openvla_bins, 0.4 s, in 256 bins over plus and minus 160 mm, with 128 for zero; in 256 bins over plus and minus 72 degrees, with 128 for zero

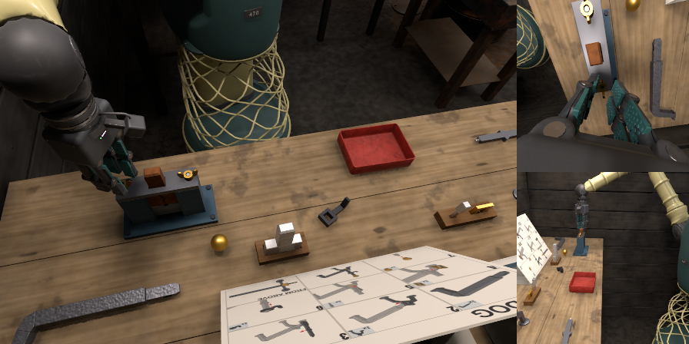R -242 7 544, -1 55 84, -26 81 -53, 26. Base. Camera 629, 1 -54 -84

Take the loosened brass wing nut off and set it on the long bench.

128 127 126 127 178 205 59 128 128 128
